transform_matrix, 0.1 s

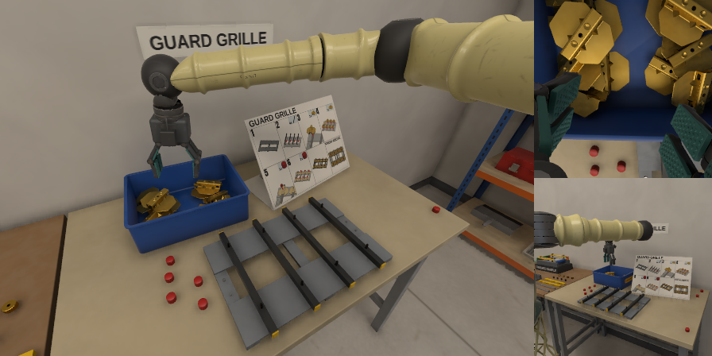R 791 -479 196, 7 4 -100, -86 -50 -8, 84. Base. Camera 374 -73 555, 30 -75 -58, -92 -38 1
matrix: 0.500 -0.863 0.068 0.791 -0.866 -0.498 0.037 -0.479 0.002 -0.077 -0.997 0.196; gripper: 0.084
base: 0.000 0.000 0.000

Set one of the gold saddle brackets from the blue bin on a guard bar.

matrix: 0.391 -0.915 0.103 0.815 -0.921 -0.388 0.048 -0.480 -0.004 -0.113 -0.994 0.186; gripper: 0.076
